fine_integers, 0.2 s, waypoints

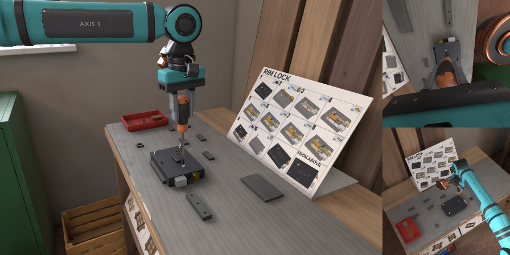R 714 -79 214, 1 0 -100, -99 -16 -1, 33. Camera 464 -708 478, 37 84 -41, 92 -40 0
71399,-7857,21423,-23882,20339,-97,3298

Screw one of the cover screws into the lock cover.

71559,-7914,21390,-28585,13036,-6,2336
